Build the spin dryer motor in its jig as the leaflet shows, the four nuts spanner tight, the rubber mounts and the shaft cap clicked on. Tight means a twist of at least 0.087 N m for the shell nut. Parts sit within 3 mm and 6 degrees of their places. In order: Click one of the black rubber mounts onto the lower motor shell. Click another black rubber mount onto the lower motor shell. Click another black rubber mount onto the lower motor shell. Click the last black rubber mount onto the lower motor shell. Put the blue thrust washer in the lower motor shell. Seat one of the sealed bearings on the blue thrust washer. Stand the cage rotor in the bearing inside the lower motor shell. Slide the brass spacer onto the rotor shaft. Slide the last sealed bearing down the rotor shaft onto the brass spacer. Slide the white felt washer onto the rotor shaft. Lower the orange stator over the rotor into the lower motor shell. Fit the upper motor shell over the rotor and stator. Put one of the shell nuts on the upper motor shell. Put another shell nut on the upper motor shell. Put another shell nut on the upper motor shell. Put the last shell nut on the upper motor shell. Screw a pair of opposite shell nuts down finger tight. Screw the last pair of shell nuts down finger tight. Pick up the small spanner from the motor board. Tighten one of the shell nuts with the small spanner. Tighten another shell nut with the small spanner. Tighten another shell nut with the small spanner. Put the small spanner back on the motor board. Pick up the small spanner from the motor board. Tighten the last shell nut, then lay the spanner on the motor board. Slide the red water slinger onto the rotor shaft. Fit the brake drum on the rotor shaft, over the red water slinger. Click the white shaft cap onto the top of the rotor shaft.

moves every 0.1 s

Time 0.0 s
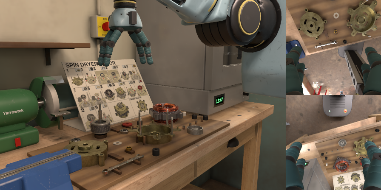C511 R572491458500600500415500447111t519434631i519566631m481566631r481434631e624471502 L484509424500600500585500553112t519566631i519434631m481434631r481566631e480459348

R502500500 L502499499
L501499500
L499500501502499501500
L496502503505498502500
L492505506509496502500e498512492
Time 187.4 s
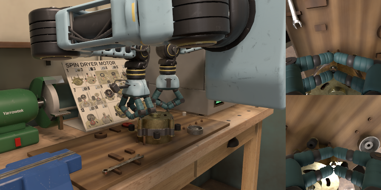C511 R518557477500600500599500489000t519494609i519507609m481509609r481492609e588486502 L490557443500600500442500582000t518507608i519494608m481492609r481509609e454494376

R510501495500565500500m500496498r500503498e508502501 L497500509500562500500r500498499
R509501493500565500500e504501500 L499500509501562500500
R508501491500565500500 L500500509501562501500i500501500
R506501490500564500500 L502500509501562501500
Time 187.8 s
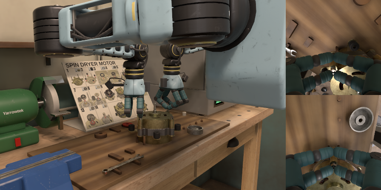C511 R521557475500600500564501423000t519494609i519507609m481508609r481492609e591486502 L489557446500600500513500599000t518507608i519493608m481492609r481508609e455493378

R504501489500564500500 L504500509500562501500
R502501489500565500500 L506500508500562500500
R500501489500563500500e494501500 L507500507500560500500
R499501490500553500500 L507500505500551500500
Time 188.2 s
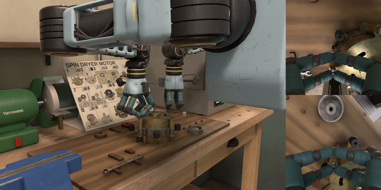C511 R522557472500600501492501400000t519494609i519507609m481508609r481492609e591487502 L491557449500600500576500565000t518507608i519493608m481491609r481508609e457493382

R499501493500540500500 L506500504501539500500m500503498
R499501495499524500500 L504500502501523500500
hold
L501500500500503500500
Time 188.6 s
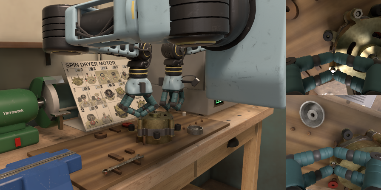C511 R522557470500600500457500410000t519494609i519507609m481508609r481492609e590487502 L492557450500600501594500534000t518507608i519493608m481491609r481508609e457492383

Li500501499m500504498r500498499
hold
R500501500500497499500 L501500499500497500500r500498498
R501501501500486499500t500500499i500500499m500498499r500502499 L499500498500486500500t500501500i500500499m500502499r500499499
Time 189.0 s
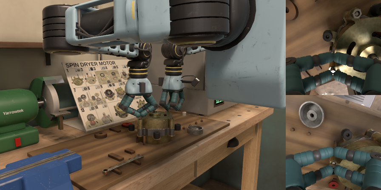C511 R522557470500600500457500410000t519494609i519507609m481508609r481492609e590487502 L492557450500600500594500534000t518507608i519493608m481491609r481508609e457492383

R502501504500471499500t500497500i500503500m500501499r500499499 L497500497500471500500t500503501i500497501m500499500r500502500
R502501507500453500500t500495500i500505500m500504500r500497500 L495500495500452500500t500505501i500495501m500497500r500504500
R501501509500438500500e503497501 L494500492500438500500m500497500r500504501
R499500510500430500500m500504501r500496501e501497501 L494500489500430500500m500497500
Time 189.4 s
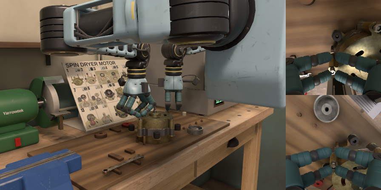C511 R522557472500600500502500400005t519489609i519510609m481510609r481490609e591487502 L490557449500600500568500573005t518511609i519489609m481489609r481511609e456493381

R497499510500427499500r500498500e498496500 L495500488500427500500e496503493
R494499509501427499500m500501500r500499500e495497500 L498500487500427500500m500499500e495503491
R492499507501427500500e492498499 L500500487500427500500
R490499505500427500500e490498499 L503499487500427500500m500501500
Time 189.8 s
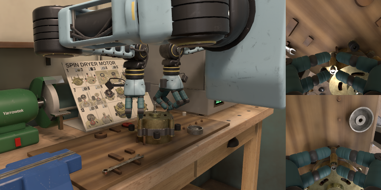C511 R520557476500600500578500437007t519489609i519512609m481512609r481488609e590486502 L489557446500600501488499599008t518512609i519488609m481487609r481512609e454493378

R490499503500426500500m500499500e490499499 L505500488500426500500
R489499501500426500500e489500499 L507499490500426500500
R489500499500426500500e489500499 L509500491500427500500
R489500496500427500500e486499498 L510500493500427499500
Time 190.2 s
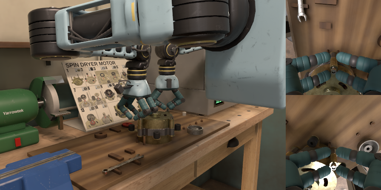C511 R517557477501600500598499520007t519489609i519512609m481512609r481488609e587486501 L491557442499600501416499554008t518512609i519488609m481488609r481512609e454495376

R490500493500427500500e486500498 L512500496500427499500
R492499491500427500500e488499498 L512500498500426499500
R494499490500431500500e489500498 L512499500500430500500
R497500492500451500500e494499499 L508500501500451500500
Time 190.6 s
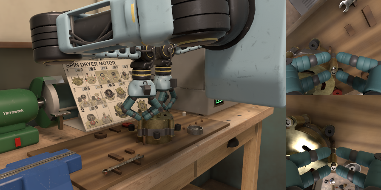C511 R513557474501600501548499588007t519489609i519512609m481512609r481488609e583485501 L495557441500600500404500471008t518512609i519488609m481488609r481512609e454497377

R499500495500474500500 L505500500500475500500
R500499498
hold
Rt500499500 L500499499
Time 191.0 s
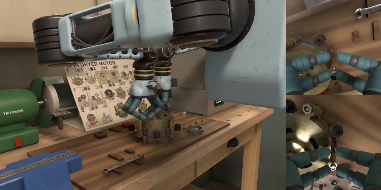C511 R513557474501600501527499596007t519489609i519512609m481512609r481488609e582485501 L496557442499600500413500451008t518512609i519488609m481488609r481512609e455498378

R500499499500501501500t500505500i500495500m500495500r500505500 Lt500495500i500505500m500505500r500495500
R501500499500503501500 L500499499501503500500
R501500500500507500500m500495500r500505500 L499499499500506500500t500495500i500505500m500505500r500495500
R502500501500513500500t500504500i500495500m500501500r500499500 L499500498500512500500t500496500i500505500m500505500r500501500
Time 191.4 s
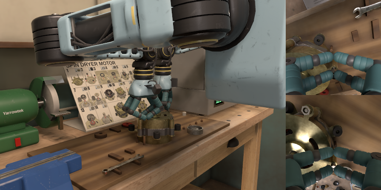C511 R513557474500600500532499595000t519493609i519508609m481508609r481492609e582485501 L496557442500600500411500454000t518507609i519493609m481492610r481509610e455497377

R502500502500520500500t500501499i500499499m500498498r500502498 L497500498500520500500t500499499i500501499m500502498r500497498
R504501504500534500500t500502498i500497497m500495497r500504497 L495501498500534500500t500498497i500504496m500505495r500494495
R505500505500548500500t500501499i500498498m500496499r500504499 L492501498500549500500t500500499i500501498m500501498r500497498
R508500506500561500500 L490500500500561500500t500500499r500497498
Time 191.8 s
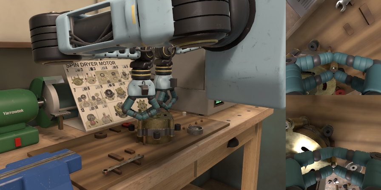C511 R514557475500600500568500573000t519494609i519507608m481508609r481492609e584485501 L494557441500600501400500496000t518507608i519493608m481492609r481509609e454497376

R510500505501567501500e509501501 L490500502500567500500
R511501503501571500500m500496498r500503498e509500501 L490500504500570501500
R512501501501572500500e509498501 L491500506500571501500
R512501499500572500500 L492500507500572501500
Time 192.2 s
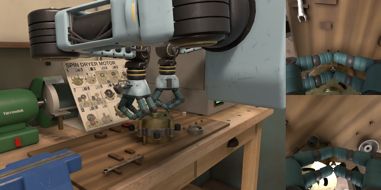C511 R518557477500600500600500498000t519494609i519507609m481508609r481492609e588485502 L490557443500600501430500571000t518507608i519493608m481492609r481509609e453495375

R512501496501572500500 L494500509500572501500
R511501494501572500500 L497500510500572501500
R509501492501572500500 L499500511500572501500
R507501490500572500500 L501500511500572501500
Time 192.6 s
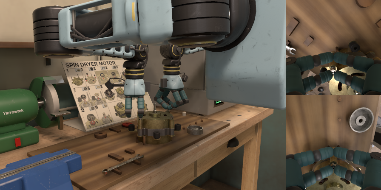C511 R521557475500600501564501423000t519494609i519507609m481508609r481492609e591486502 L489557446500600500508500600000t518507608i519493608m481491609r481508609e455494378

R505501489500572500500e500501500 L503500511500572500500
R503501488500572500500e496500500 L506500510500572500500
R501501488500569500500e494500500 L507500508501569500500
R499501490500558500500 L508500506501558500500
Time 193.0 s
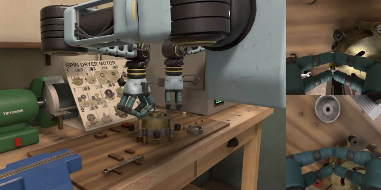C511 R522557471500600501485501401000t519494609i519507609m481508609r481492609e591487502 L491557450500600500580500560000t518507608i519493608m481491609r481508608e457493382

R499501492500543500500 L506500504501543500500
R499501495500525500500 L504500502500525500500
hold
hold
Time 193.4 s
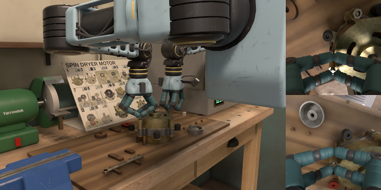C511 R522557470500600501456501410000t519494609i519507609m481508609r481491609e589487502 L492557450500600500594500533000t518507608i519493608m481491609r481508608e457492383

Li500501499m500504498
hold
R501501500499497500500 L500500499501497500500
R501501501499486500500t500500499i500500499m500498499r500502499 L499500499501486500500t500501500i500500499m500502498r500499499
R502501504500471499500t500497500i500503500m500501499r500499499 L497501498500471500500t500503500i500497500m500499499r500502500
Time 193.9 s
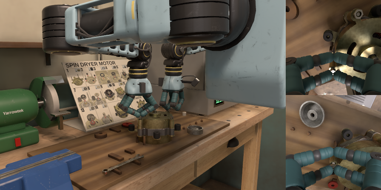C511 R522557470500600500460500408000t519494609i519507609m481508609r481491609e590487502 L492557450500600501593500538000t518507608i519493608m481491609r481508609e457492383

R502501507500453499500t500495500i500505500m500504500r500497500 L495501495500453500500t500504501i500495501m500497500r500504500
R501501509500438499500r500497500e502497501 L494500493500439500500t500504501r500504501
R499501510500430500500m500504501r500497501e501497501 L494500490500430500500m500498501
R497500510500427500500e499496500 L496500488500427500500e497502495
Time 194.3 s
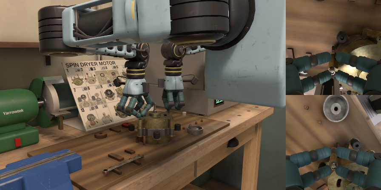C511 R522558473500600500523500403006t519489609i519511609m481511609r481489609e591487502 L490557449500600500552500586006t518512609i519489609m481489609r481511609e456493380

R495499509500427500500t500499500e495497499 L498500487500426500500m500498500
R493499508500426500500 L500500487500426500500m500499500
R491499505501426500500 L502500487500427500500
R489500503501426500500m500499500 L505500488500427499500m500501500
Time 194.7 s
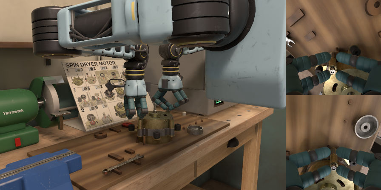C511 R520558477500600500590500456007t519488609i519512609m481513609r481488609e590486502 L489557445500600501467499594007t518512609i519488609m481487609r481512609e454494377

R489499500500427500500 L507499489500427499500
R489499498500427500500e486498498 L509499491500426500500
R490499495500427500500e486498498 L510500493500426500500
R490500494500426500500e487497498 L512500496500426500500
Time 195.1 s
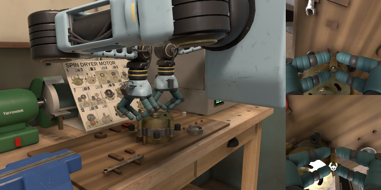C511 R516557476500600500591499541007t519488609i519512609m481512609r481488609e586485501 L492557442499600501406499535007t518512609i519488609m481488609r481512609e454496376

R492500491500426500500e488499498 L512500499500427499500e504506506
R493499490500430500500e489499498 L512500501500431499500
R496499492500451500500 L509499501500451499500
L505500500500474500500
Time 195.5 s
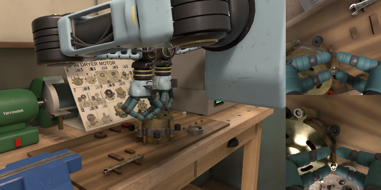C511 R513558474501600501534499594007t519488609i519512609m481512609r481488609e582485501 L496557442500600500410500457007t518512609i519488609m481488609r481512609e455498377

R500500498500492500500
hold
R501499499
hold
Rt500505500i500495500m500495500r500505500 Lt500495500i500505500m500505500
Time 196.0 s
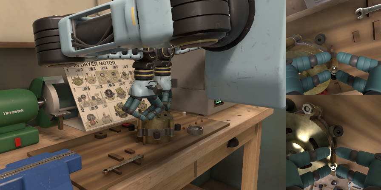C511 R513558474501600500527499596007t519488609i519512609m481511609r481488609e582485501 L496557442500600500413500450007t518512609i519488609m481488609r481512609e455498378

R501499499500503501500 L500499498500503500500
R501499500500507501500t500505500m500495500r500505500 L499499498500507500500t500495500m500505500
R501500501500513500500t500504500i500495500m500501500r500499499 L498499498500513500500t500495500i500505500m500505500
R502501502500520500500t500500499i500499499m500498498r500502498 L497500498500520500500t500499498i500502498m500502498r500497498
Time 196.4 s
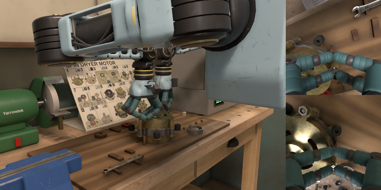C511 R513557474500600500536500593000t519494609i519507609m481508609r481491609e582485501 L496557442500600500409500459000t518506610i519493609m481494609r481512609e455498377

R503501504500534500500t500501498i500497497m500496497r500505497 L494500497500534500500t500498498i500504497m500504497r500494497
R505500505501548500500t500501499i500498498m500496499r500504499 L492500497500548500500i500503498m500502498r500495498
R507500506501560500500 L490500499500560500500
R509501505501567500500e511499502 L489500501500567500500i500502499r500497499
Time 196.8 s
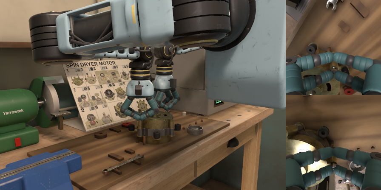C511 R515557476500600500581500559000t519493609i519507608m481508609r481491609e584486501 L493557441500600500401500515000t518506609i519494609m481493609r481510609e454497376

R511501503500571501500e510499501 L490500504500570500500
R512501501500572501500 L490500506500571501500
R512501499500572500500 L492500508500572501500
R512501497501572500500 L494500509500572501500t500499500
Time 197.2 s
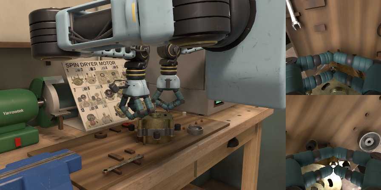C511 R519557477500600500597500477000t519494609i519507608m481508609r481491610e589486502 L490557443500600500447500585000t518506609i519494609m481492609r481509609e454495376

R511501494501572500500 L496500511500572501500i500501499
R510501492500572500500e505501500 L499501512500572500500t500499499m500504498
R508502490500572500500e501500500 L501501512500572500500
R506502489500572500500 L504501511501572500500
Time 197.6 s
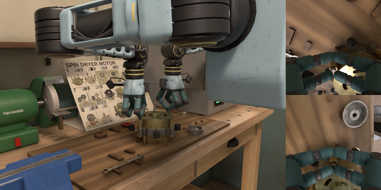C511 R522557474499600501546501411000t519494609i519507608m481508609r481491610e591486502 L489557447500600500529500596000t518506609i519493609m481492609r481509609e455494379

R503502488500572500500 L506500510501572501500
R501502488499570500500 L508500509501569501500
R500501490499558500500r500504498 L508501507500558500500
R499501492499543499500 L507501505500543500500
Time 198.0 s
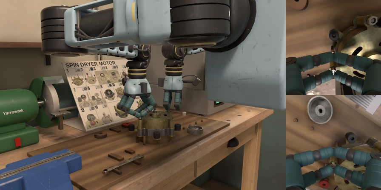C511 R522557471499600501471501404000t519494609i519507608m481508609r481491610e591487502 L491557450500600500588500548000t518506609i519493609m481492609r481509609e457493382

R500501495500525499500 L505501503500525500500
hold
hold
hold
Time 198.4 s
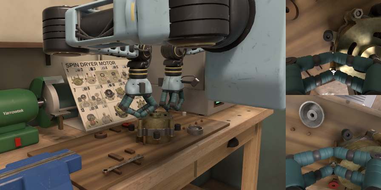C511 R522557470500600501456501410000t519494609i519507608m481508609r481491610e590488502 L492557450500600500594500533000t518506609i519493609m481492609r481509609e457493383

hold
R502501501499486500500i500499499m500497498r500503498e500498500 L500500499501486500500t500500499i500501499m500503499
R502501504499471500500t500498500i500501500m500500499r500501499 L498500498501470500500t500503500i500498500m500500499r500500499
R502501507500451500500t500496500i500504500m500503499r500498499 L496500495500451500500t500505500i500495500m500497499r500502500
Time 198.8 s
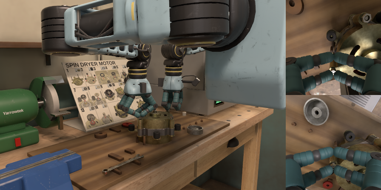C511 R522557471500600500475500403000t519493609i519507609m481508609r481491609e590487502 L491557450500600501586500551000t518508608i519493608m481491609r481509608e457493382

R501501509500438499500t500495500i500505501m500504500r500497500 L494501493500438500500t500505501i500494501m500496500r500503501e496501493
R499501510500430499500m500504500r500496500 L494500490500429500500r500503501e495499492
R497500510500427499500m500503501e499497500 L495500488500427500500i500498500m500498500
R495500508500427500500i500501500m500502501r500499500e495496499 L498500487500426500500
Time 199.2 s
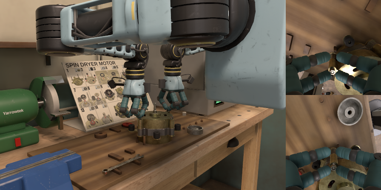C511 R522558475500600500554500416007t519488609i519512609m481512609r481488609e591487502 L489557447500600500521500598008t518512609i519488609m481488609r481511609e455493380

R492499507500426500500e495496500 L500500487500427500500
R491499505500426500500m500499500e491497499 L504500487500427500500
R489499504500426500500m500499500e489498499 L505500488501427500500m500501500
R489499501500427500500e489498499 L507500489500426499500
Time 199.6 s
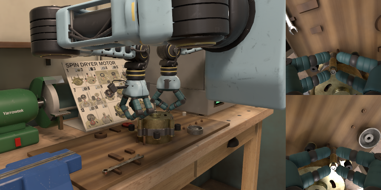C511 R518558477501600500599499488007t519488609i519512609m481512609r481488609e589486502 L490557443499600501438499579008t518512609i519488609m481488609r481512609e454494376

R488499498500427500500e488499499 L509499491500426499500
R490500495500427500500e489499499 L511500493500426499500
R490500493500427501500e487500498 L512499496500427500500
R492500491500427501500e489499498 L512500499500427500500
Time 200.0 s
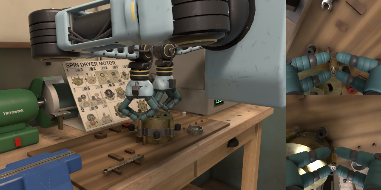C511 R514558475501600500573500568007t519488609i519512609m481512609r481488609e584485501 L493557441499600501400499503008t518512609i519488609m481489609r481512609e454495376

R494499490500430500500 L512500501500431499500
R496499493500451500500 L509500501500451499500
R498499496500474500500 L504499500500474500500
hold
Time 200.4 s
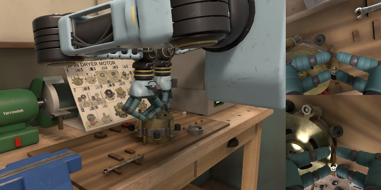C511 R513558474500600500527500596007t519488609i519512609m481512609r481488609e582485501 L496557442500600500413500451008t518512609i519488609m481489609r481512609e455497378

hold
hold
R501499499500503500500t500505500i500495500m500495500r500505500 L501500498500503500500t500495500i500505500m500505500r500495500
R501499499500507500500 L500500498500507500500
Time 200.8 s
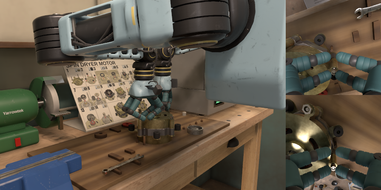C511 R513558474500600500528500596003t519491609i519510609m481510609r481490609e582485501 L496557442499600500413499452004t518510609i519490609m481490609r481510609e455497378

R502499500500513500500t500505500i500495500m500495500r500505500 L499500498500513500500t500495500m500505500r500495500
R502500502500520500500t500504500i500495500m500501500r500499500 L498500498500521500500t500495500i500505500m500504500r500501500
R504501504500534500500t500501499i500498498m500497498r500502498 L495500498500535500500t500499499i500501499m500501499r500498499
R506501505501549501500 L493501498500549500500t500498497i500504497m500504496r500495496
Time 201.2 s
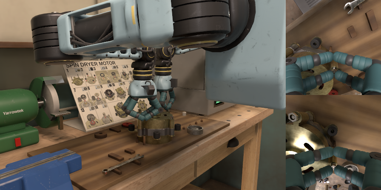C511 R514557475500600500554500584000t519494609i519507609m481509609r481491609e583485501 L495557441499600500402499479000t518506609i519493609m481493609r481510609e454497377

R508501505501561501500t500501499i500498498m500496499r500504499 L490501499500560500500t500500498i500501498m500501498r500496498
R510501505501567500500m500496498e508500501 L490500501500567500500
R511501503500570500500e509499501 L490500504500571500500m500502499r500497499
R512501501500572500500e509499501 L491500506500572501500
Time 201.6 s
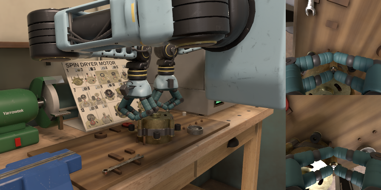C511 R517557477500600500598500520000t519494609i519507609m481509609r481492609e586485501 L491557442500600501416500555000t518507608i519493608m481492609r481509609e453495375

R512501499501572501500 L493500508500572501500
R512501496501572500500 L495500509500572501500
R511501494500572500500 L497500510500572501500
R510501492500572500500 L499500511500572501500
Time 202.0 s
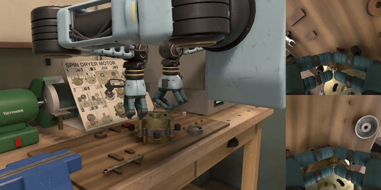C511 R520557476500600500579500439000t519494609i519507609m481509609r481492609e590486502 L489557445500600500487500599000t518507608i519493608m481492609r481508609e454494377

R508501490500572500500e502501500 L501500511500572501500
R506501488500572500500e499500500 L504500511500572501500
R504501487500572500500e496501500 L506501510501572501500
R502501487500570500500m500496498e494503500 L508501509501569500500
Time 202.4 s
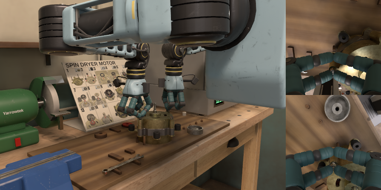C511 R522557472499600501505501400000t519494609i519507609m481508609r481491609e591486502 L490557449500600500567500574000t518507608i519493608m481491609r481508609e456492381

R500501489500558499500e493503500 L508501506501558500500
R499501492500543500500e494502500 L506500504500543500500
R500502495499524500500 L504500502500524500500
R500502497499511500500 L502500501500511500500
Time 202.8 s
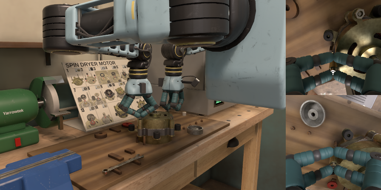C511 R522557470500600501458500409000t519494609i519507609m481508609r481491609e590487502 L492557450500600500594500535000t518507608i519493608m481491609r481508609e457492383

hold
Lm500504498r500498498
hold
R501501499500497499500t500501499 L501500500501497500500
R502501501500486499500t500500499i500499499m500498499r500502499 L499500499501486500500t500501500i500500499m500502499r500499499
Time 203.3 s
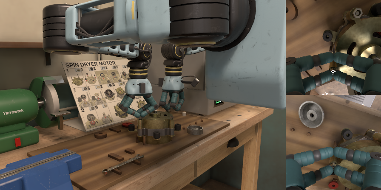C511 R522557470500600500457500410000t519494609i519507609m481508609r481491609e590487502 L492557450500600500594500534000t518507608i519493608m481491609r481508609e457492383

R502501503500471499500t500497500i500503500m500501500r500499500 L497500497500471500500t500503501i500497501m500499500r500502500
R502501506500453500500t500495500i500505500m500504500r500497500 L495501495500452500500t500505501i500495501m500497500r500504500
R501501509500438500500 L494500492500438500500m500497500
R499501510500430500500m500504500r500497500e501497500 L494500490500430500500m500497500
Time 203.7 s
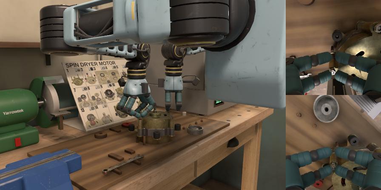C511 R522558472500600500502500400005t519490609i519510609m481510609r481490609e591487502 L490557449500600500569500573006t518511609i519489609m481489609r481511609e456493381

R497500510500427499500r500497500e498496500 L495500488500427500500e497500495
R494499509500427499500m500501500r500499500e494495500 L498500487500427500500m500499500e495502491
R492500507500426500500e492498499 L500500487500426500500
R490499505500426500500 L503499487500427500500m500501500
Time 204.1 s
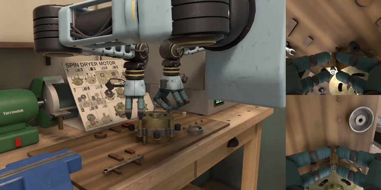C511 R520558476501600500578499437007t519489609i519512609m481512609r481488609e590486502 L489557446500600501488499599008t518512609i519488609m481488609r481512609e454493378

R490499503500426500500 L505500488500426500500
R489499500500427500500 L507500489500427499500
R489500498500427500500 L509500491500427499500
R489500496500427500500e486497498 L510499494500427499500
